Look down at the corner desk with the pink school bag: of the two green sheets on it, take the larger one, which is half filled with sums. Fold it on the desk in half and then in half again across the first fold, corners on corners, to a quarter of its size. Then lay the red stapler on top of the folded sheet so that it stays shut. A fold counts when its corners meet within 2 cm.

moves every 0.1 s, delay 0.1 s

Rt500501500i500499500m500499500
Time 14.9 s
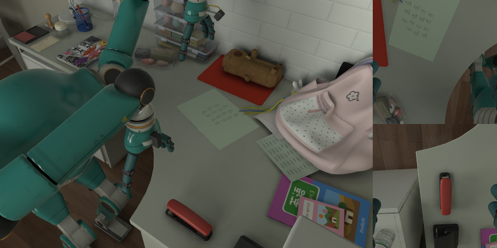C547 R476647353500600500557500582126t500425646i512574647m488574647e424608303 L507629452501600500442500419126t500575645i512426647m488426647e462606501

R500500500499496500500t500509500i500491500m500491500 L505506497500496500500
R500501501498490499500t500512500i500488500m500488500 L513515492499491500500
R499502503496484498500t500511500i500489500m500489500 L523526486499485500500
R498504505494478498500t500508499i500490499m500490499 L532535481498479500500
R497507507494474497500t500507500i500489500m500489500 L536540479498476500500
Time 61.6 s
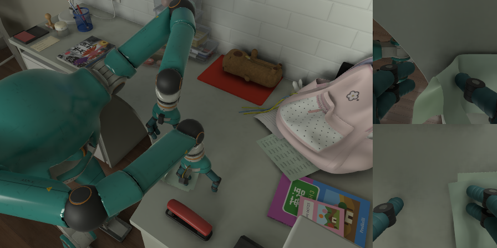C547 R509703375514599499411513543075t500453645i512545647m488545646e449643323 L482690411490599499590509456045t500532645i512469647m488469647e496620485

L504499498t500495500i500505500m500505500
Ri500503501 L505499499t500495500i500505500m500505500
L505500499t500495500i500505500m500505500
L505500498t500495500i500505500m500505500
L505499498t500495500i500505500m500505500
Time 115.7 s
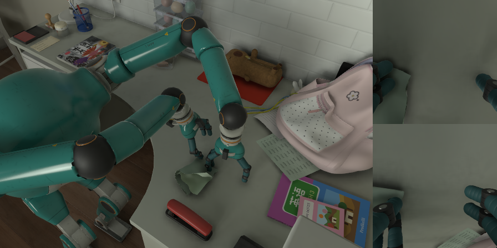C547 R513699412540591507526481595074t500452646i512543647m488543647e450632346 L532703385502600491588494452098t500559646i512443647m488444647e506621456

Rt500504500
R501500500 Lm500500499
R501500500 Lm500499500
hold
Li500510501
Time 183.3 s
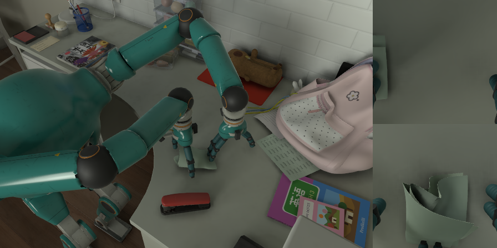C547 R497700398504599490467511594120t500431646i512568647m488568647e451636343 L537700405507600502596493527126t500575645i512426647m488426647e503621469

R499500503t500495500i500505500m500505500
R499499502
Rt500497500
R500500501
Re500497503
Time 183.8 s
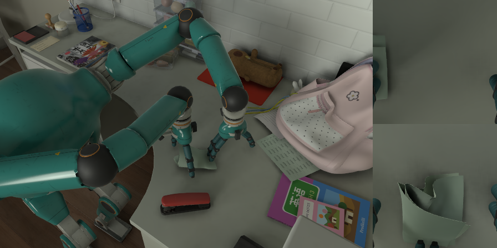C547 R497700399504599490467510594126t500425646i512574647m488574647e451636344 L537700405507600502596493527126t500575645i512426647m488426647e503621469

hold
hold
R501502496t500503500i500497500m500497500
R502503492t500505502i500496501m500496501
R503503489t500503500i500497500m500497500
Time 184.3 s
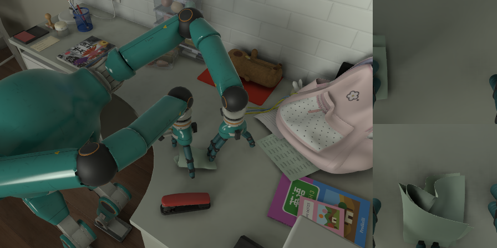C547 R497701398504599490467510594126t500426646i512572647m488572647e451635344 L537700405507600502596493527126t500575645i512426647m488426647e503621469

R503502488t500504499i500497499m500496499
R503502488i500497499
R503502488t500503499i500497499m500496499
R503502489t500502501i500498501m500498501
R503501491t500509503i500493502m500492502
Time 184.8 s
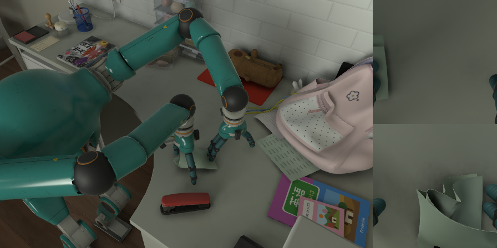C547 R499702391504599490467510594118t500432645i512567647m488566646e451636339 L537700405507600502596493527126t500575645i512426647m488426647e503621469

R501502495t500501501i500498501m500497501
R500504498t500506501i500495501m500494501
R500504499t500509501i500492501m500492501
R501503500t500499499i500502499m500501499
R501503499t500495498i500503498m500506498
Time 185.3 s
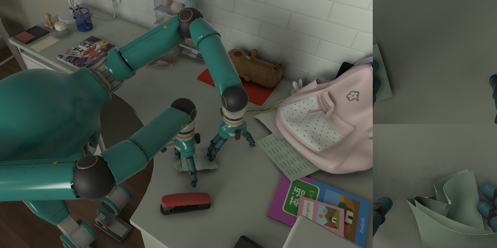C547 R499703390504599491466510594105t500439647i512563648m488560648e451637337 L537700405507600502596493527126t500575645i512426647m488426647e503621469

R500503499m500509498
R500503500i500504499m500506499
Ri500503499m500502500
Rt500499500i500503499
L498499497
R500502501499500500500i500502500m500499500 L494499494m500501500
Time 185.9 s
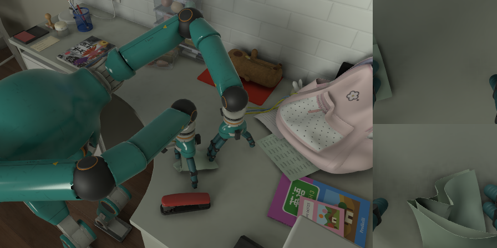C547 R499703389504600491466510594115t500434646i512566646m488566646e451637337 L537700405507600502596493527126t500575645i512426647m488426647e503621469

Ri500500501 L491499492
Ri500499501 L490500492m500500499e501500497
Ri500498501m500499501 L490500492m500499500
L490501493
Ri500497501 L490501494
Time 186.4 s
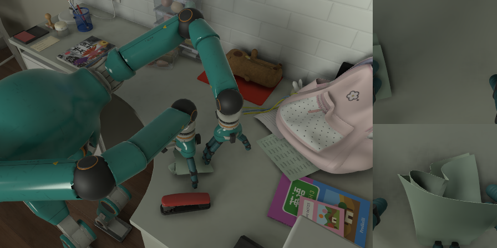C547 R499703389503600491466510594116t500433646i512568646m488566646e451637337 L532700401507600502596493527126t500575645i512426647m488427646e503620467

L491501495
L494501497
Ri500497500
hold
Rm500499500 L501500500
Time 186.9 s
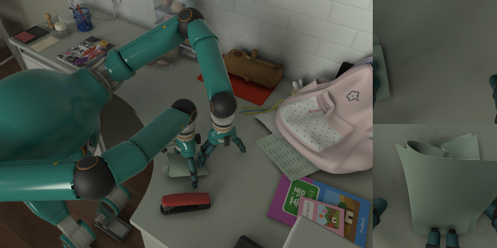C547 R499703390503600491466509594115t500433646i512564646m488566647e451637337 L528700399507600502596493527126t500575645i512426647m488426647e503619466

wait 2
R500497500498500500500 L500502500
R499493501497500499500t500503500i500498500m500497500 L500504500
R497491503494500498500t500504501i500496501m500497501 L500505500
R495493504492500497500t500510502i500492502m500493502 L500505500
R495494504491500497500t500503500i500499500m500499500 L500505501m500501500
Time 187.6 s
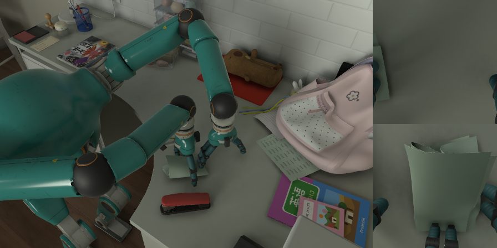C547 R499701390505599487466514593111t500435646i512563647m488563647e450635339 L529702399506600502596493527126t500575645i512426647m488425647e503619465

R495495504491500497500t500506501i500495501m500495501e498489516 L500504501
R494496504492500497500t500498499i500500499m500500499e498489515 Lm500502500
R494497504492500497500t500501499i500497499m500498499
R494498503491500497500t500501499i500498499m500498499 Li500499500
R494498504491499497500t500503499i500496499m500497499 Lm500502501
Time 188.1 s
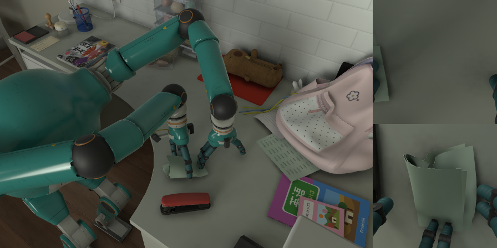C547 R496698391510595471468531589101t500440646i512558647m488559647e450630347 L528703399506600501596494527126t500575645i512426647m488425646e503620465

R495497504491499497500t500503500i500495500m500496500
R495498504492500496500t500503500i500495500m500495500 Lm500503501
R494498503492500496500t500503500i500495500m500495500 Li500500499
R494498503492500497500t500507500i500495500m500495500 Lm500503501
R494499504491500497500t500505500i500495500m500495500 Lm500503502
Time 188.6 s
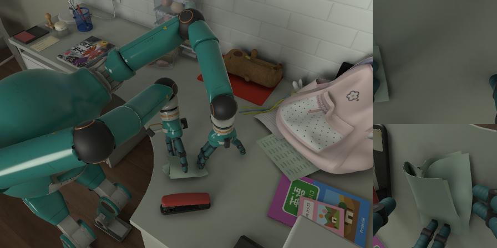C547 R493697393517588456470547583091t500444646i512551646m488553647e449628355 L528703399506600501596494527126t500575645i512426647m488425646e503620465

R495499503492500497500t500506500i500495500m500495500
R495500502495500498500t500507500i500495500m500495500 L501501500
R495501500498500500500t500505500i500495500m500495500
R495502500t500506500i500496500m500495500
R496503500i500495500m500495500 Lm500504501
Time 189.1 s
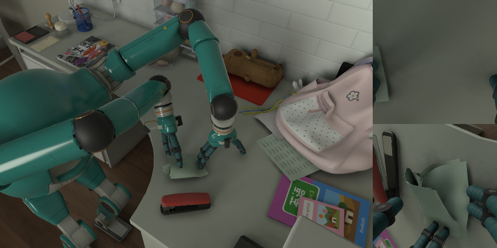C547 R490697394520582446471557577074t500454646i512544646m488546647e448627361 L529703399506600501596494527126t500575645i512426646m488425647e503620465

R497502500t500501500i500495500m500495500
R498502500t500504500i500495500m500495500
Rt500504500i500495500m500495500
R499502500500499500500i500495500m500495500
R499502500t500505500i500495500m500495500 Li500500501
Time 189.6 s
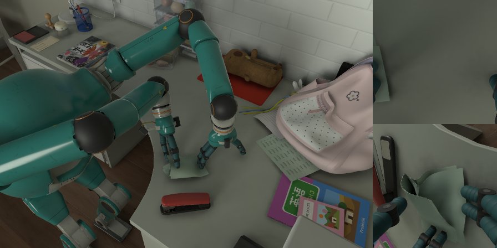C547 R488698394520582446471557577063t500459646i512538646m488540647e448627360 L529703399506600501596494527126t500575645i512426646m488426646e503620465

R500502499t500505500m500495500
R502502496t500505500 Lm500504502
R503502494t500505499i500496500m500496500
R502501495t500509498i500492499m500492499
Rt500501500i500501500m500499500
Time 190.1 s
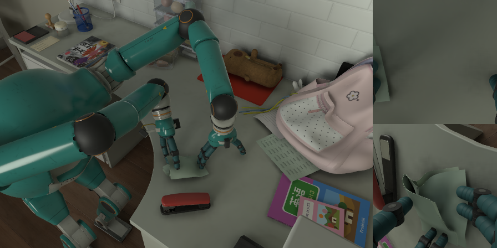C547 R489699393520582447471557577052t500465646i512533646m488534647e448628359 L529703399506600501596494527126t500575645i512426647m488426646e503620465

Ri500502500m500501500
Rt500496501
Li500500499
Ri500501500
R501502499499500500500m500501500
R501503497498500499500
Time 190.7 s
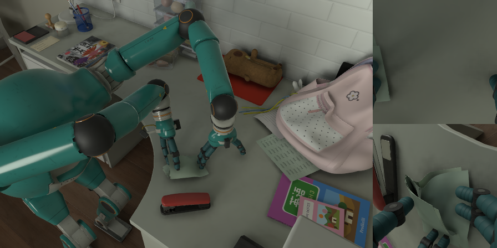C547 R489699392520582447471557577049t500466646i512532646m488532646e448628358 L529703399506600501596494527126t500575645i512426646m488426647e503620465

R501503497
R501504498e499498501
R501504498501500501500
R500504499502500501500 Li500500501m500503501
R501504498505500502500
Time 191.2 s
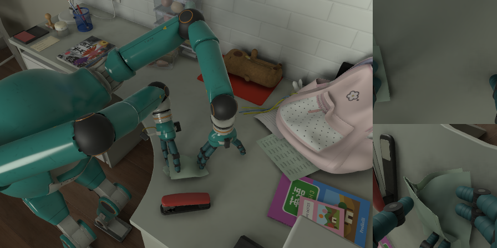C547 R489700391521581445471559576049t500466646i512533646m488532646e448627359 L529703399506600501596494527126t500575645i512426646m488426647e503620465

R501504497507500503500
R501503496509500504500m500502501
R501503496510500504500i500502501 Li500501500
R501504495510500504500m500503501
R501505496511500504500i500502501
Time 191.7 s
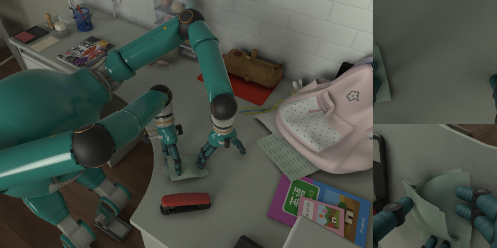C547 R490702390516589457468546583049t500465646i512532646m488532646e449628350 L529703399506600501596494527126t500575645i512425647m488427647e503620465

R501505496510500504500t500501500i500502501
R501505497509500504500m500503501
R501505498505500503500i500502501 Lm500501500
Rt500502500
hold
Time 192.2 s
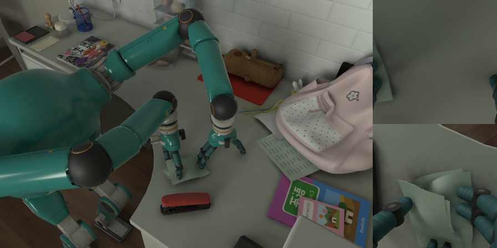C547 R490702388511595472467530589051t500465646i512533647m488533647e449630340 L529703399506600501596494527126t500575645i512426646m488427647e503620465

Rt500503500
hold
L500500500i500501500m500500501
Ri500502500m500503500 L500498500
R500504500502499501500 L500497500
R500504499504499502500t500503499 L500496500m500499499
R500505499506500503500 L501496499
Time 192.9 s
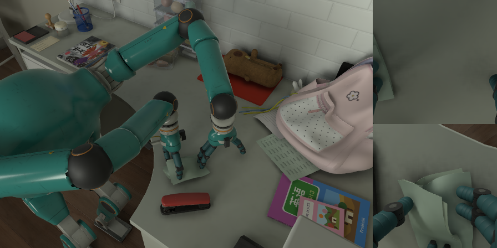C547 R490702388510596474466528590050t500465646i512533647m488533647e449631339 L528702399506600502596494527126t500575645i512426646m488428648e503619465

R500505499507500503500 L501497499
R500506498508500503500 Li500499500
R500506498509500503500 L500500500m500499500
R500506499508499504500t500503500
R500506500507499504500i500499500m500499500
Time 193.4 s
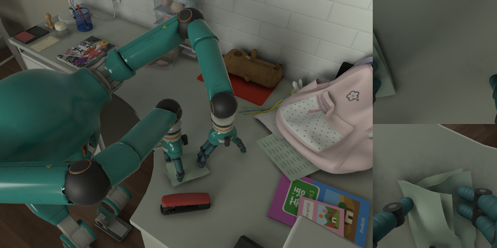C547 R490703388506599487466514593051t500466645i512534646m488534646e449634332 L529701399507600502596493527126t500575645i512426646m488426646e503619466

R500506500506500503500t500505500i500496500m500496500
R499505500505500502500t500506499i500495499m500495499 L500500500
hold
Rt500504500i500496500m500496500 Li500500501
Rt500502500i500498500m500498500
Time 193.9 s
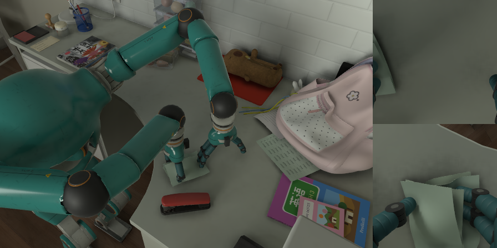C547 R490704387502600496465504594044t500469644i512530646m488531646e449637327 L529701399507600502596493527126t500575645i512426646m488426647e503619466

Rt500501501i500499501
Rm500499500 Li500501500
R500501502497500499500t500500501e500495506
R499499502494500498500e501491512
R499497504491499497500
R499495505490499496500t500501500
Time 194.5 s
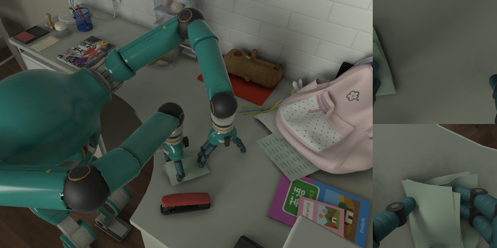C547 R490704388503600492465509593044t500469645i512529647m488530646e449635330 L529701399506600502596493527126t500575645i512426647m488426647e503619466

R498493507489500496500
R498493507489500496500
R499495506492500497500t500499500i500501500m500501501
R499495503494500498500t500498500i500502500m500502501
R500496501496499498500t500492500i500509500m500508500
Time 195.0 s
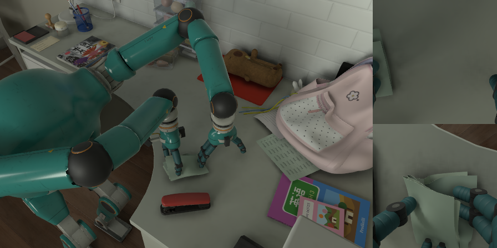C547 R490701390510596474466528590043t500469645i512529647m488530646e449630341 L529701399507600502596493527126t500575645i512427647m488426647e503619466

R500497501496499498500t500497500i500504500m500503500
R500499502496499499500t500491500i500510500m500509500
R500499502497499499500t500497500i500503500m500503500
R500498501498499499500t500491500i500509500m500509500
R500498501t500497500i500503500m500503500
